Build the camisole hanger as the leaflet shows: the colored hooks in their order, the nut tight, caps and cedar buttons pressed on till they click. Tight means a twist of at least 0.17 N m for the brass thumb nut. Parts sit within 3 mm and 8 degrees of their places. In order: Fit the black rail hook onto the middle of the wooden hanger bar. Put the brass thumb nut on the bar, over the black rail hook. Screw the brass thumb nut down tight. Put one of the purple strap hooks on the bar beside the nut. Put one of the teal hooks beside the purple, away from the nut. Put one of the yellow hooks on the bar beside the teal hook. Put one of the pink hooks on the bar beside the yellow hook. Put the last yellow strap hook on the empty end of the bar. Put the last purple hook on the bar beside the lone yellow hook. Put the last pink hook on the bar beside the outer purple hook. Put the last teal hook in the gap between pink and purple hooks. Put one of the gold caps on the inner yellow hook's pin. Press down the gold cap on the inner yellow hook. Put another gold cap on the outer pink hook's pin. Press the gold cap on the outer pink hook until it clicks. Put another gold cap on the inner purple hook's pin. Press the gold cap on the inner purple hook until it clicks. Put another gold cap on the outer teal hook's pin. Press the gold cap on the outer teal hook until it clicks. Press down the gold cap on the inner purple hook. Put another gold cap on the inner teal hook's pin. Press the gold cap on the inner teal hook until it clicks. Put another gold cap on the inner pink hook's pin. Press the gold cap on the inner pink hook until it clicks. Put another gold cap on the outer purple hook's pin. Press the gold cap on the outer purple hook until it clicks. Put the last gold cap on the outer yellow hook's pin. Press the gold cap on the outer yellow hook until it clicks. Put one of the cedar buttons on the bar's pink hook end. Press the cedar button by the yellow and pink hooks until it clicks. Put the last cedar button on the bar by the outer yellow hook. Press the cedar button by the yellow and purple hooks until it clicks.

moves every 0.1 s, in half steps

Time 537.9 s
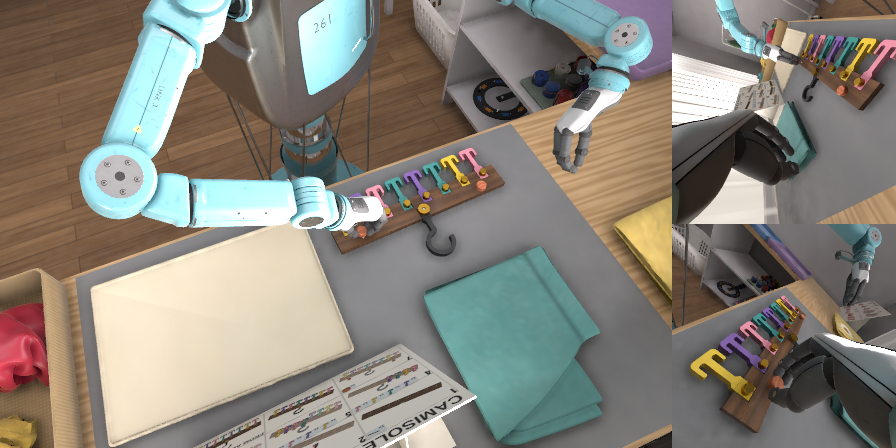C560 R503710366500600500593500537015t515532624i524562625m507560625e419628342 L604684385517586452586510550010t515466624i521441625m504441625e578645475

R504512499
R502508499
hold
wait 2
R498502501t501506499
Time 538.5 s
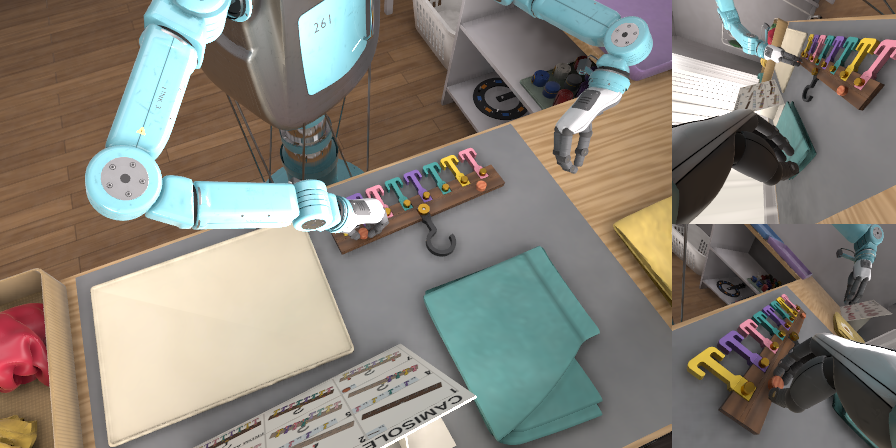C560 R503711365500600500593500537015t515532624i524562625m507560625e420629342 L604684385517586452586510550010t515466624i521441625m504441625e578645475

R498506501
R500508500
R502506499
R500506500
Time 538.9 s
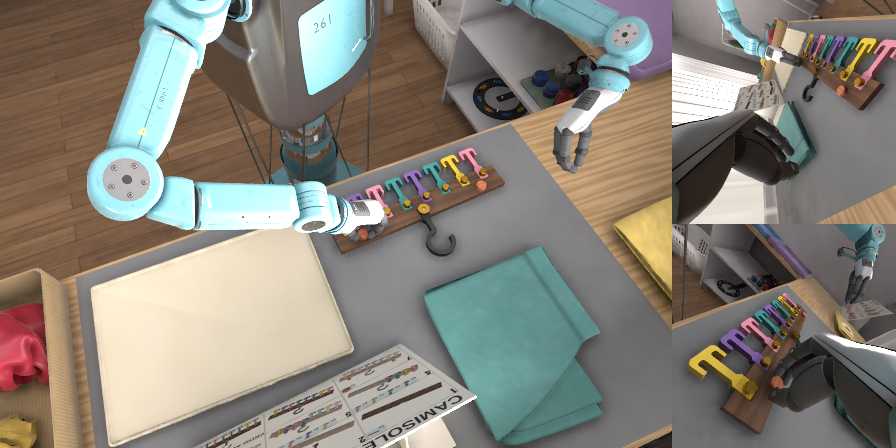C560 R503712365500600500593500537015t515531624i524562625m507560625e420630342 L604684385517586452586510550010t515466624i521441625m504441625e578645475

hold
R500504500
hold
hold
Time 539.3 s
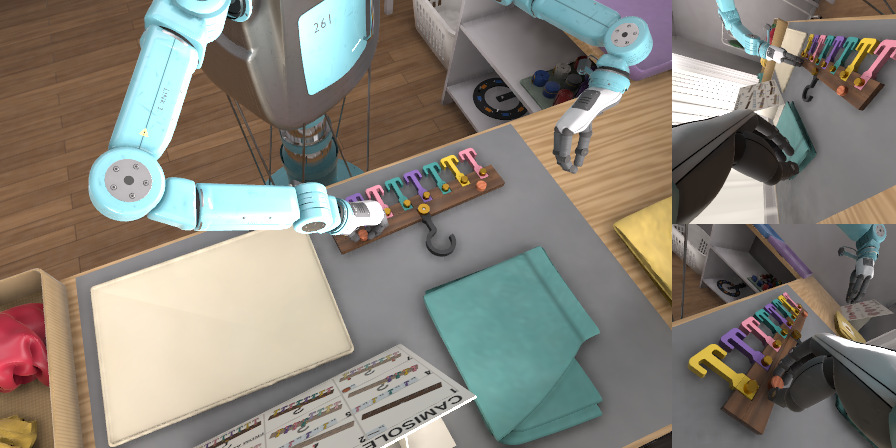C560 R503713366500600500593500537015t515531624i524562625m507560625e420630342 L604684385517586452586510550010t515466624i521441625m504441625e578645475

hold
Rt500503499i500498499m500499499
Rt501500500i500499500m500499500
Rt500499500i500501500m500501500
Rt500499500i500502500m500502500
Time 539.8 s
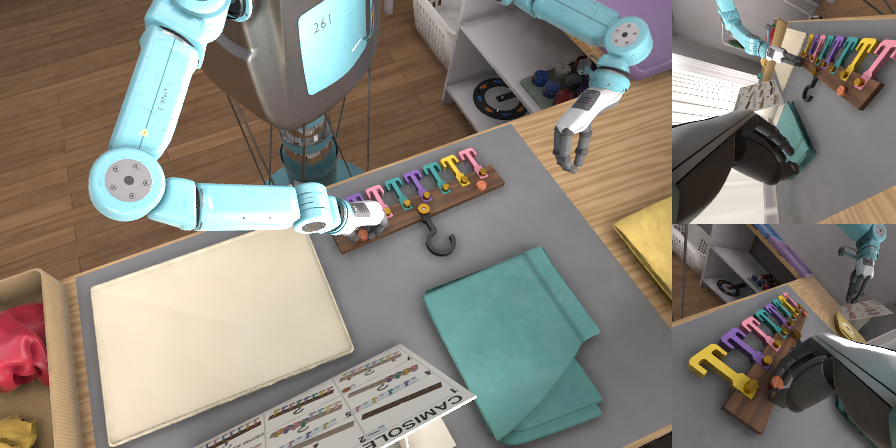C560 R503713365500600500593500537017t515530625i524563625m507560625e420630342 L604684385517586452586510550010t515466624i521441625m504441625e578645475

Rt500498500i500503500m500503500
Rt500498500m500503500
hold
Rm500503500
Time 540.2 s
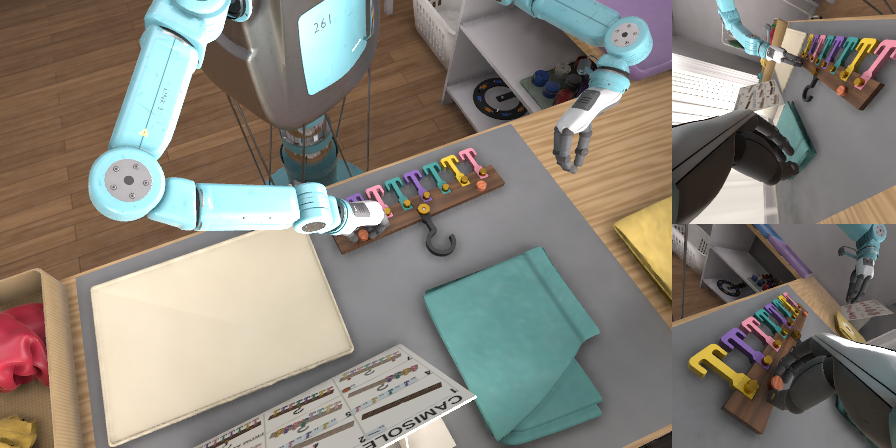C560 R503713365500600500593500537022t515528625i524566625m507564625e420630342 L604684385517586452586510550010t515466624i521441625m504441625e578645475

R500496500
R498490501
R499486502
R501484502
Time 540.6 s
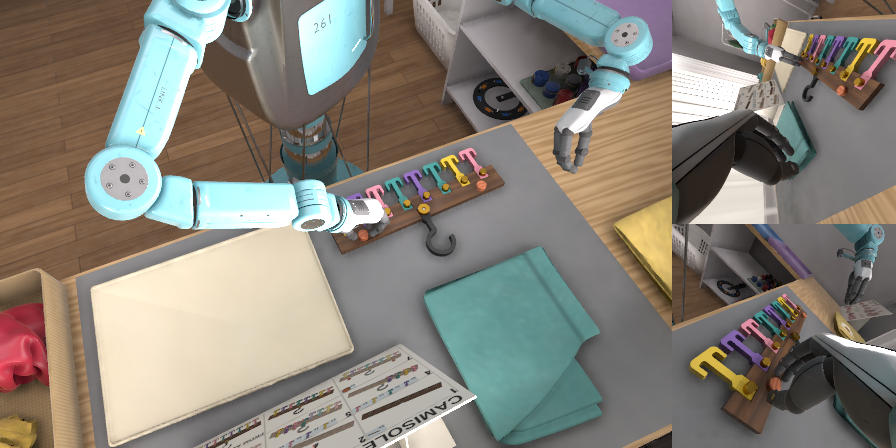C560 R503711366500600500593500537023t515528624i524566625m507566625e420629342 L604684385517586452586510550010t515466624i521441625m504441625e578645475

R501488502
R500494500
hold
hold
Rt500506500i500495500m500495500
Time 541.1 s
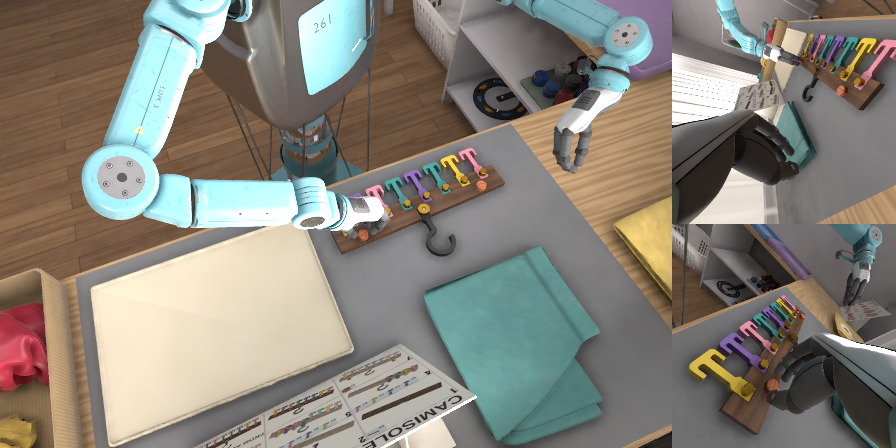C560 R503710366500600500593500537023t515528624i524566625m507566625e419629342 L604684385517586452586510550010t515466624i521441625m504441625e578645475

hold
Ri500495500m500495500
Rt500505500i500495500m500494500
Rt500505500i500495500m500495500
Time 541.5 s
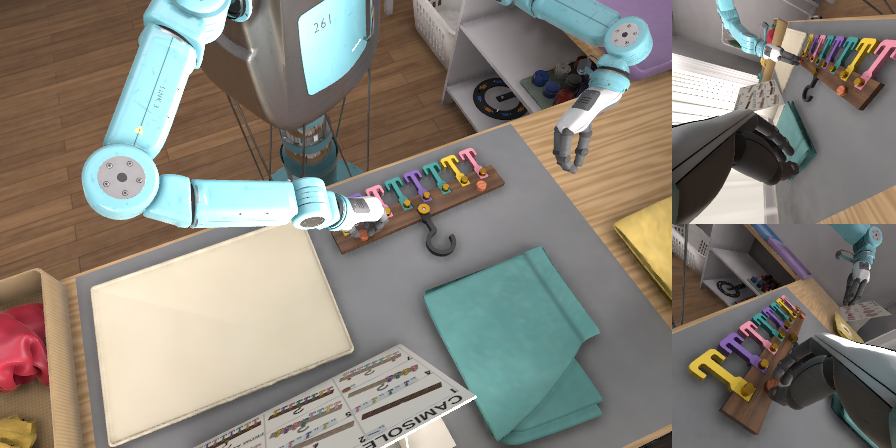C560 R503710366500600500593500537011t515534625i524560626m507560626e419629342 L604684385517586452586510550010t515466624i521441625m504441625e578645475

Rt500505500i500495500m500494500
Rt500505500i500494500m500494500
Rt500505500i500494500m500494500
R500502500i499496500m500498500
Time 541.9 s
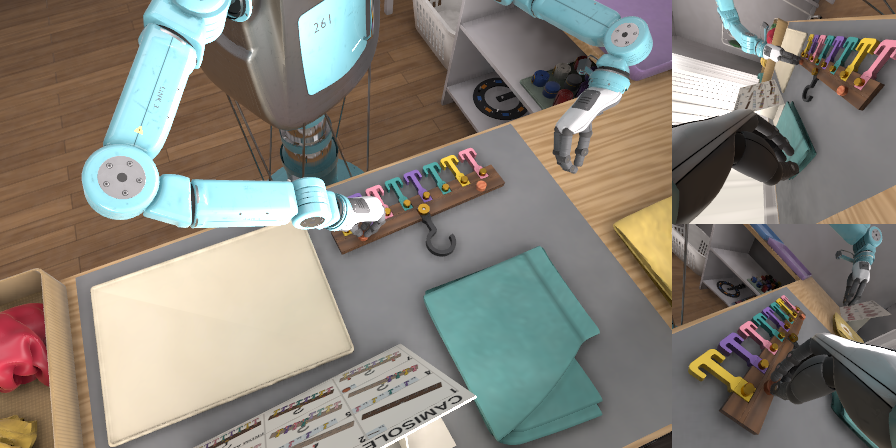C560 R503710366500600500593500537000t515540625i524553626m507552626e419629342 L604684385517586452586510550010t515466624i521441625m504441625e578645475

R500506500t500506498i499496498m499496498
R500510500t501513495i498493497m499493496
R500512500t502519492i498491496m499490495
R500514500t502516494i498493498m499492497
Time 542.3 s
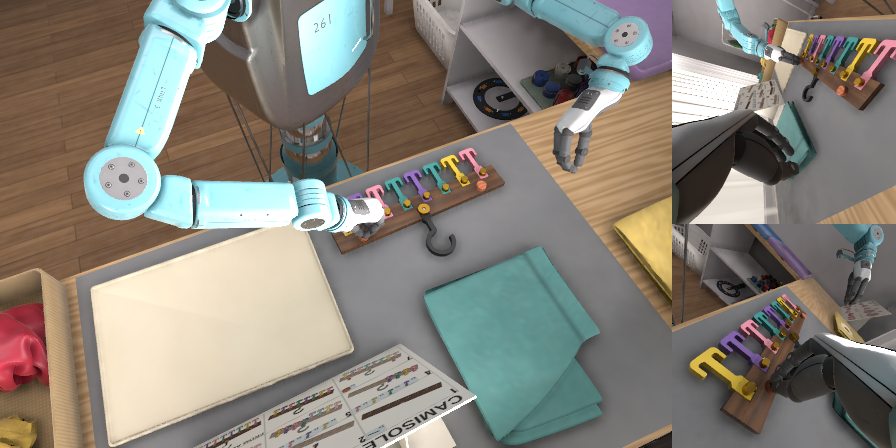C560 R503711366500600500593500537000t515542624i524550625m506549624e419629342 L604684385517586452586510550010t515466624i521441625m504441625e578645475

R500518500t501510496i499496498m500496498
R500522500t501506498i499499499m500499499
R498528501e512506497
R498530501
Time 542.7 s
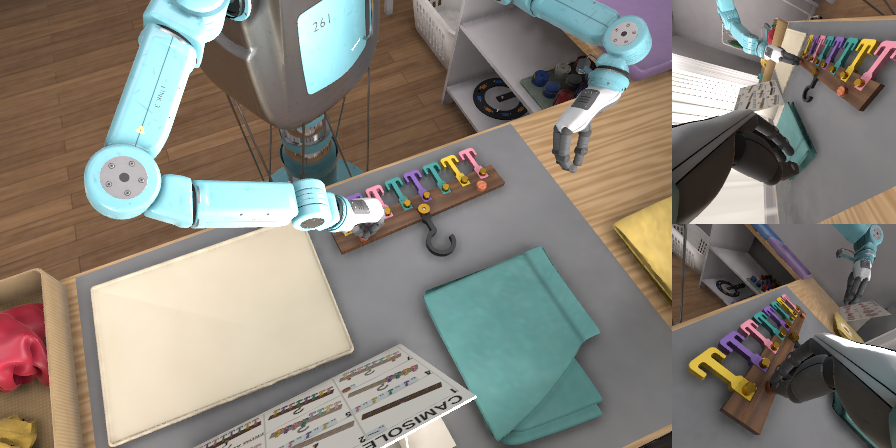C560 R503711366501600500593499537000t515542624i523549624m507549625e420629342 L604684386517586452586510550010t515466624i521441625m504441625e578645475

Rt501507498
Ri500499500
hold
hold
R498520499
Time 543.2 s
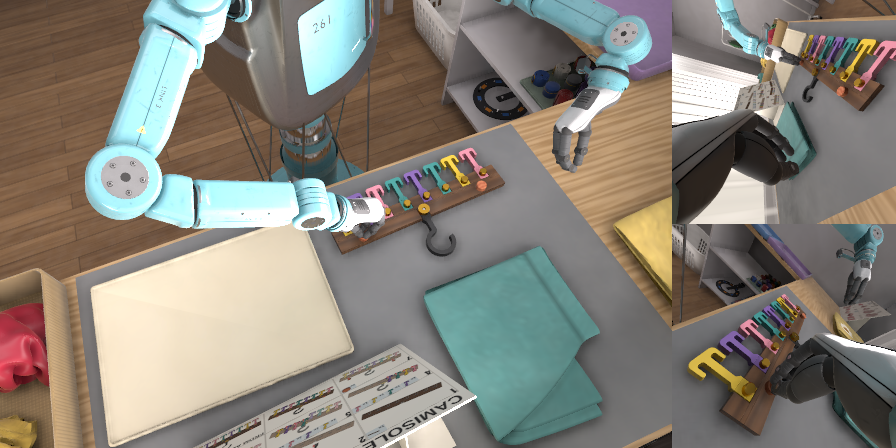C560 R503711366501600500593499537000t515540624i523548624m506549624e420629342 L604684386517586452586510550010t515466624i521441625m504441625e578646475

R498512499
R498504501
R498496501
R499496502t500502499i500503501m500503500
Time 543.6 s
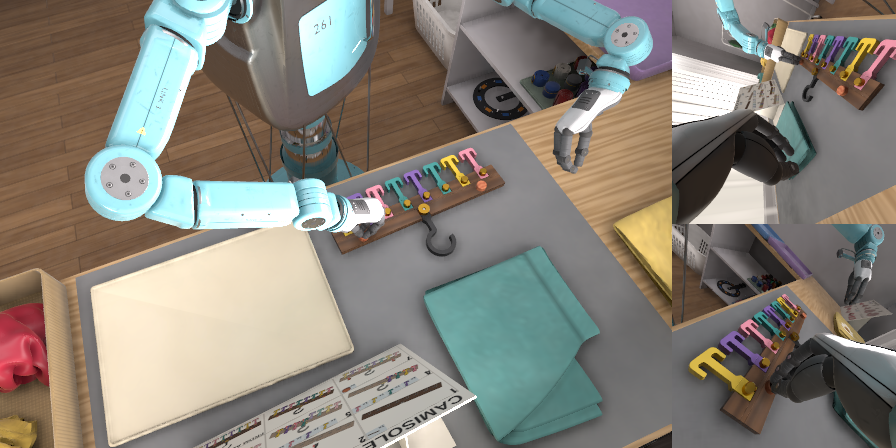C560 R503711366500600500593500537000t515542624i524550625m506549624e420629342 L604684385517586452586510550010t515466624i521441625m504441625e578646475

Rt500492500i500509501m500511501
Rt500485500i501512500m501515501
Ri500512500m500514501
Ri500509500
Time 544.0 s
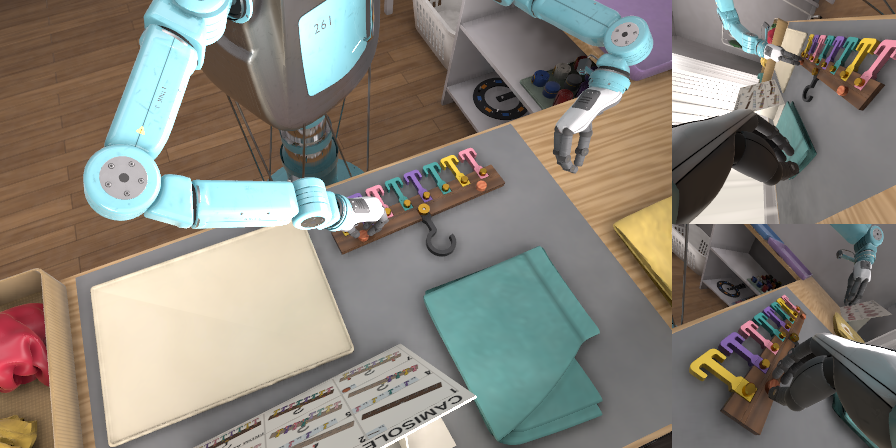C560 R503710366500600500593500537013t515533624i524559625m507562625e420628342 L604684385517586452586510550010t515466624i521441625m504441625e578646475

hold
hold
Ri500501500
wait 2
R499506498
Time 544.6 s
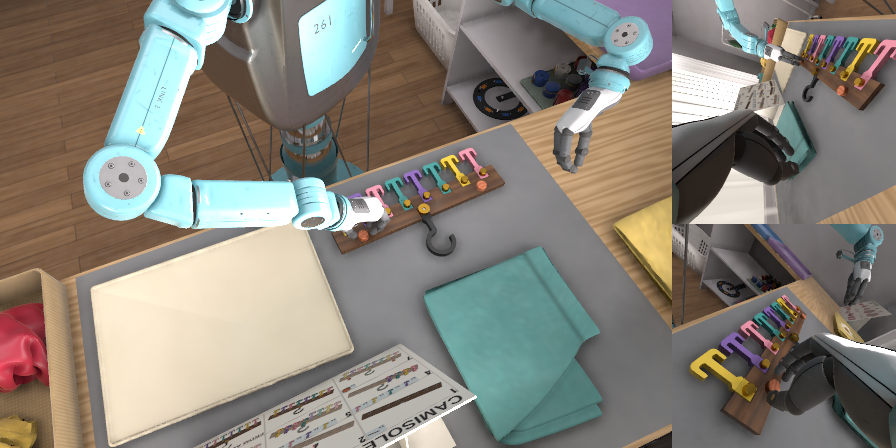C560 R503710366500600500593500537025t515527624i524566625m507567626e420628342 L604684385517586452586510550010t515466624i521441625m504441625e578646475

R499512498
R500516500
R502516499
hold
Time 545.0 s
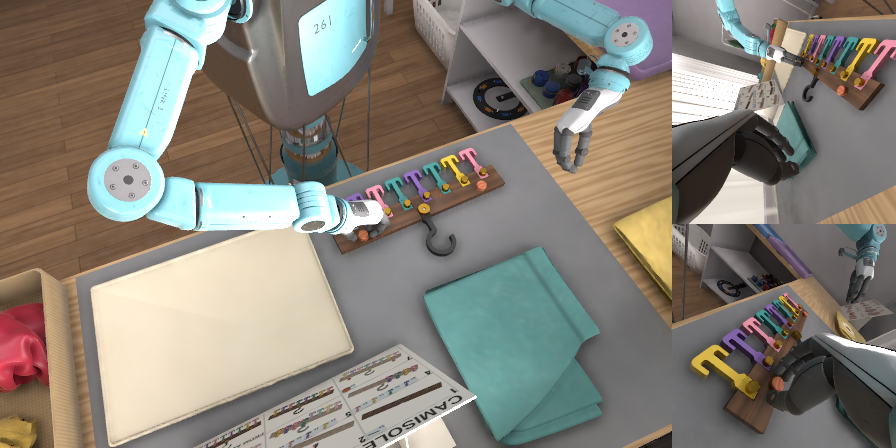C560 R503713366500600500593500537025t515527624i524566625m507567626e421630342 L604684385517586452586510550010t515466624i521441625m504441625e578646475

hold
hold
Rt500504500i500495500m500494500
hold
Ri500495500m500494500
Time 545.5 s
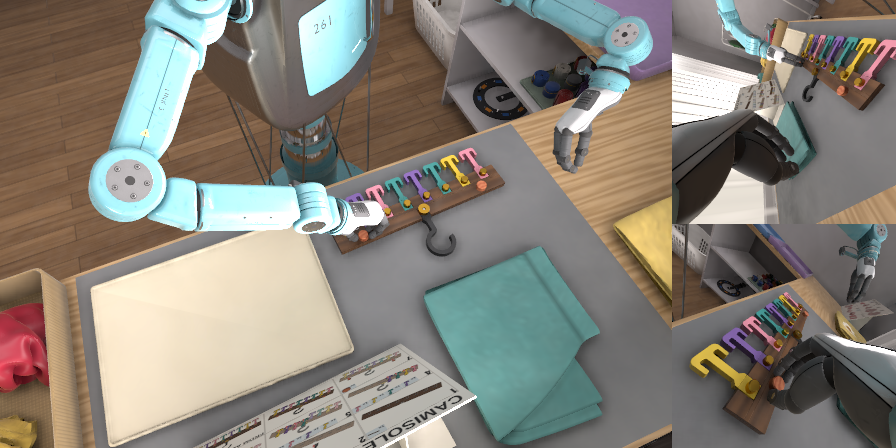C560 R503714366500600500593500537021t515529624i524564626m507564626e421630342 L604684385517586452586510550010t515466624i521441625m504441625e578646475

Rt500503500i500496500m500499499
Ri499498499m500497498
Rt500508497i499495498m500495497
Rt501512496i499494497m499493497
Rt501509497i499495498m499494498
Ri499495499
R500498500m500495499
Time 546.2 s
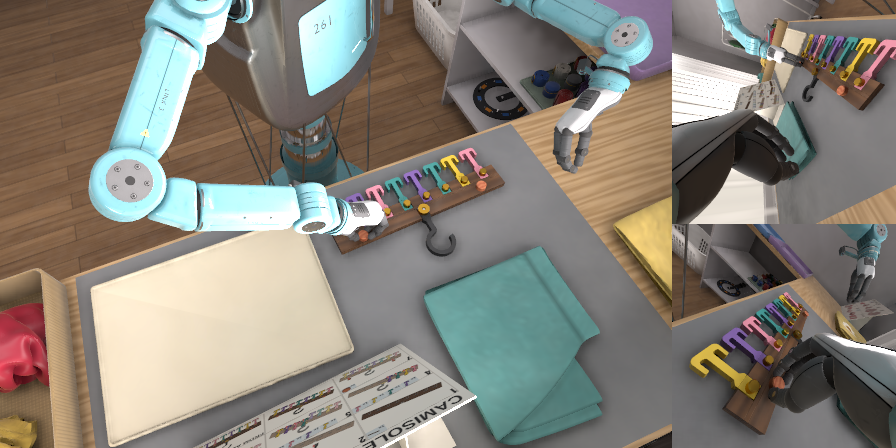C560 R503714366500600500593500537015t516532624i524561625m506561625e421630342 L604684385517586452586510550010t515466624i521441625m504441625e578646475

R500496500
R500496500
R500496500t500510497i499494498m500495498
hold
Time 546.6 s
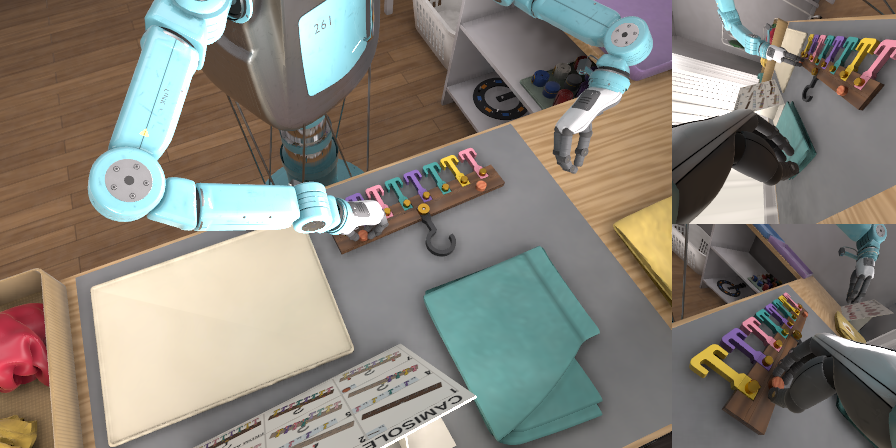C560 R503713366500600500593500537015t515531624i524561625m506561625e421630342 L604684385517586452586510550010t515466624i521441625m504441625e578646475

hold
Rt501510497
hold
R500500500
R500502500
Rt500505499i499497499m500497499
R500502500t500501500i500501500m500500501
Rt500499500m500501500
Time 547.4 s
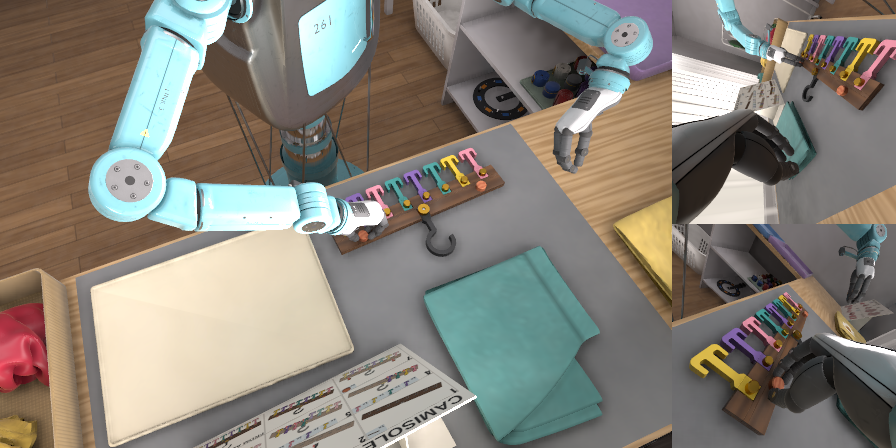C560 R503714366500600500593500537017t515530624i524562625m506562626e421630342 L604684385517586452586510550010t515466624i521441625m504441625e578646475

Rt500499500i500502500m500502500
Rt500498500i500502500m500503500
Rt500497500i500503500m500503500
Rt500493500i500507500m500507500
Rt500495500
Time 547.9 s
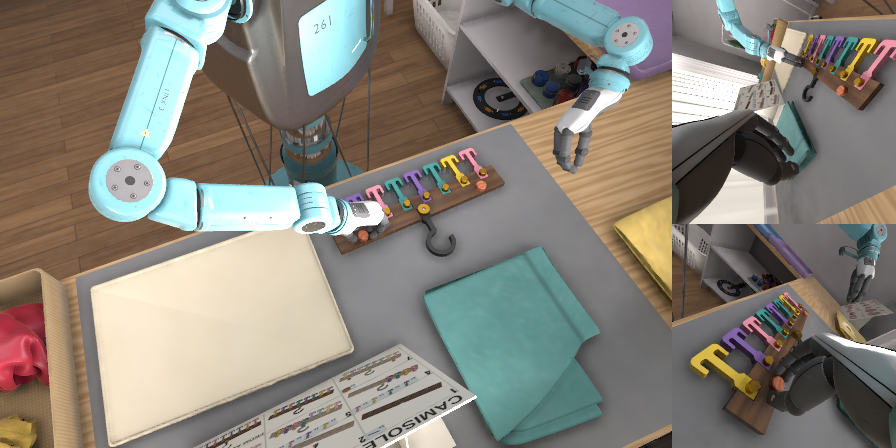C560 R503714366500600500593500537028t515525624i524567625m506567626e421630342 L604684385517586452586510550010t515466624i521441625m504441625e578646475

hold
hold
hold
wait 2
R498488501 L500496500m500499500
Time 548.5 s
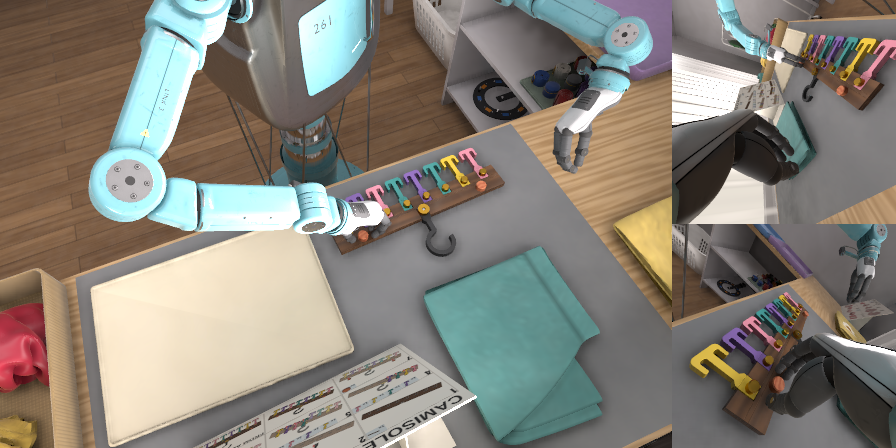C560 R503714366500600500593500537032t515523624i524570625m506570626e421630342 L604684385517586452586510550010t515466624i521441625m504441625e578646475

R498474501 L501492502t500503500i500497500m500497500
R496464499 L501488504t500506500i500493500m500494500
R491460498t500498500i500502500m500502499 L502488506t500502500i500498500m500498500
R482456497 L502486508t500506500i500494500m500494500
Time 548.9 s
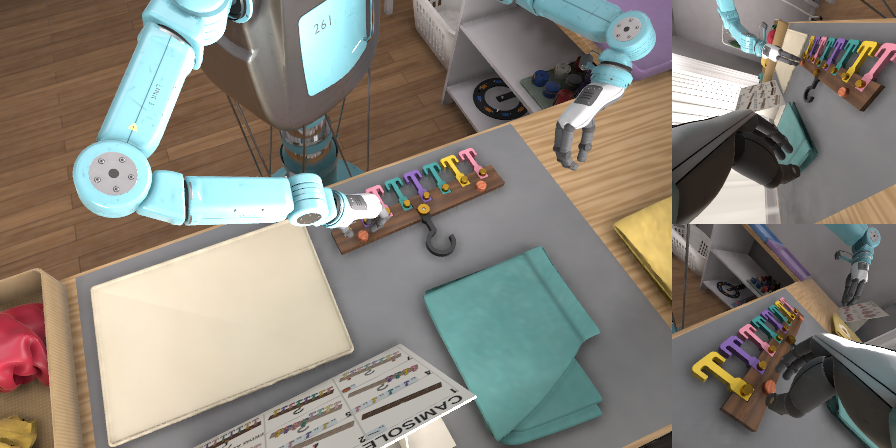C560 R502706366500600500593500537034t515523624i524571625m506571625e417627342 L605682386517586452586510550018t515470624i521437625m504436625e579645476

R478454496t500497500i500502500m500503500 L503484512t500502500i500498500m500498500
R469454494t500493500i500506500m500506500 L504482515t500508500i500493500m500493500
R465454493t500497500i500503500m500503500 L506482521t500502500i500498500m500498500
R458456491t500493500i500507500m500507500 L505482524t500507500i500494500m500494500
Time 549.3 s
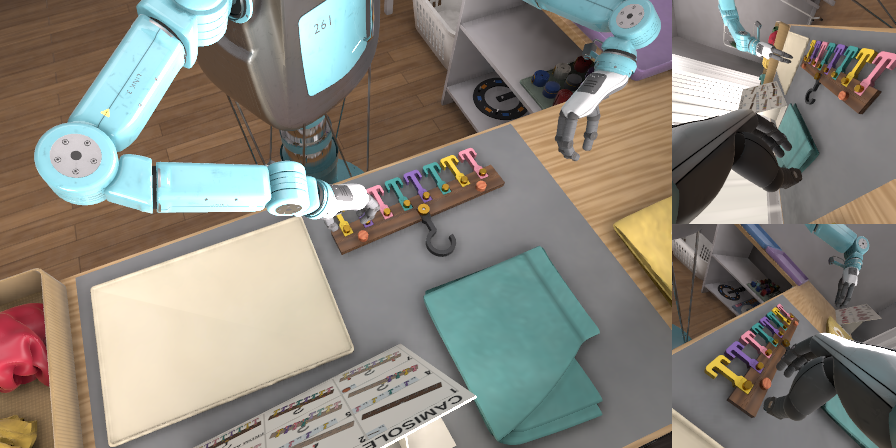C560 R495696364500600500593500537043t515518624i524576625m506576625e409621345 L606678390517586452586510550029t515475625i521431625m504431625e580645479

R453456488t500498500i500502500m500502500 L507482525t500502500i500498500m500498500
R451458487t500493500i500507500m500507500 L507482525t500507500i500493500m500493500
R451460489t500498500i500502500m500502500 L508482527t500502500i500498500m500498500
R454462490t500493500i500507500m500506500 L507484525t501507500i500494500m500494500
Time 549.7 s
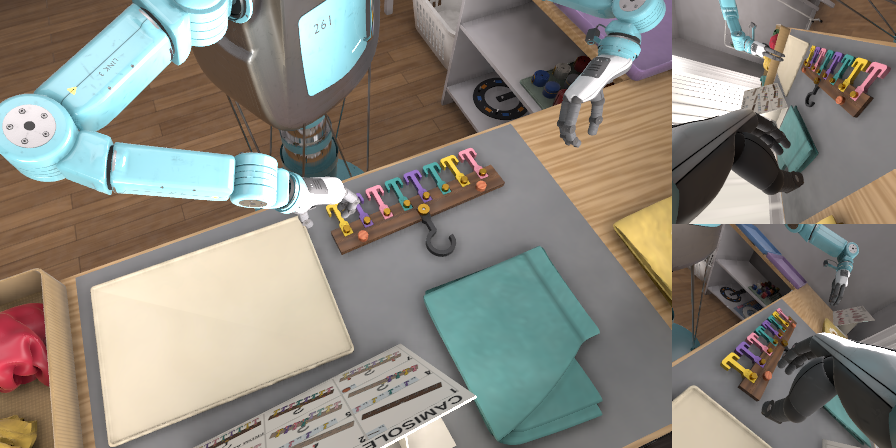C560 R485688362500600500593500537054t515513624i524581625m506581625e397614351 L607675395517586452586510550039t515480625i521426625m504426625e582645484

R458464491t501498500i500502500m500501500 L508486523t501502500i500499500m500499500
R464468491t501493500i500506500m500507500 L505486519t500507500i500494500m500494500
R469470492t500498500i500501500m500502500 L505488519t500502500i500498500m500498500
R473474493t500493500i500506500m500507500 L504490515t500507500i500493500m500493500
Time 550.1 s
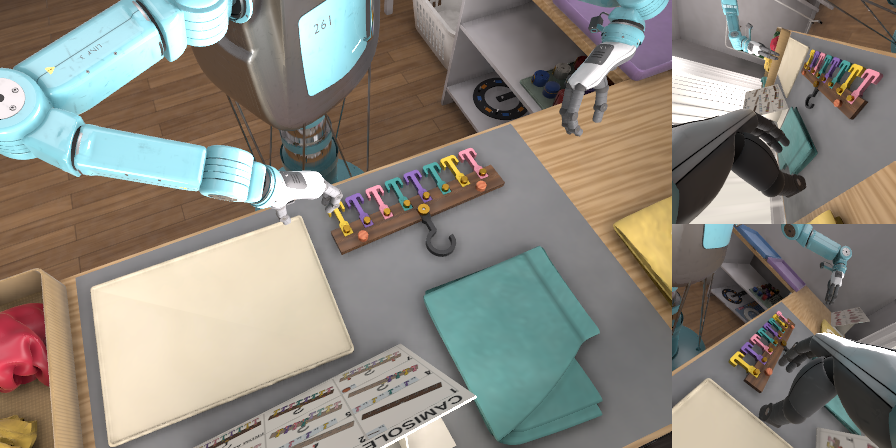C560 R477680360500600500593500537064t515507624i524586626m506586625e389610358 L609671400517586452586510550049t515485625i521421625m504421625e583645488

R482480495t500490500i500510500m500510500 L503492510t500510500i500490500m500490500
R491490496t500485500i500515500m500515500 Lt500515500i500485500m500485500
R498496499t500484499i500515499m500516500 Lt500517500i500484500m500483500
L502500499t500518499i500486500m500483500
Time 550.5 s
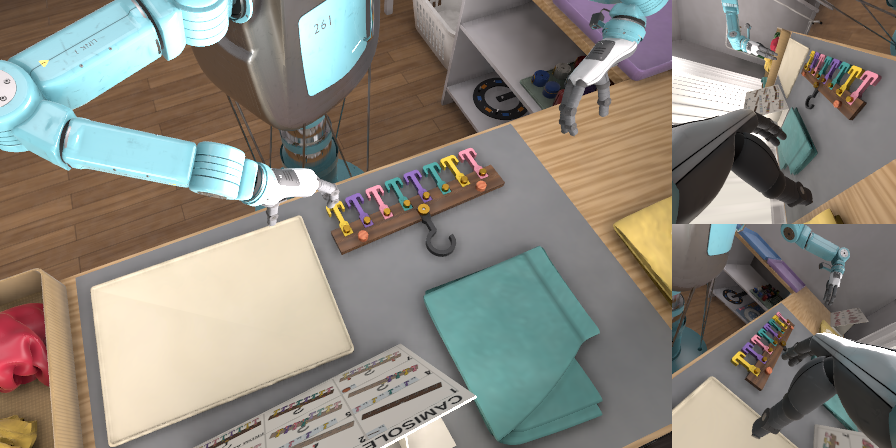C560 R475677360500600500593500537096t515490624i524604625m506604626e386609360 L609671401517586452586510550085t515503625i521403626m504403626e584645489

R500500500 Li500491499m500488499
Li500494499
hold
hold
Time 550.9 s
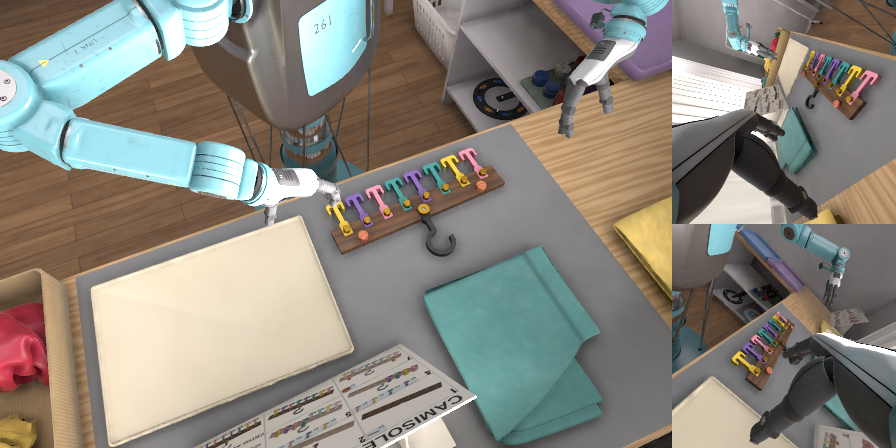C560 R475678360500600500593500537096t515488623i524605624m506607625e386609360 L609671401517586452586510550096t515512623i521396625m504394625e584645489

hold
hold
hold
hold
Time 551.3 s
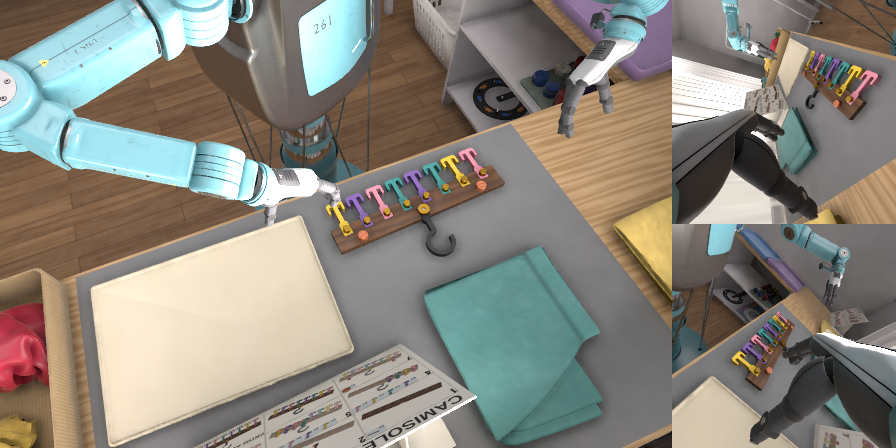C560 R475678360500600500593500537096t515488623i524605624m506607625e386609360 L609671401517586452586510550096t515512623i521396625m504394625e584645489

hold
hold
hold
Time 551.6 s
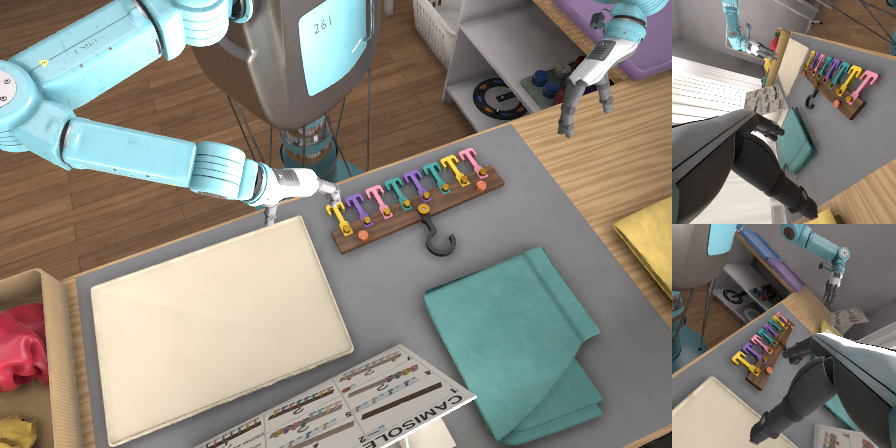C560 R475678360500600500593500537096t515488623i524605624m506607625e386609360 L609671401517586452586510550096t515512623i521396625m504394625e584645489

hold
hold
hold
hold
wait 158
done
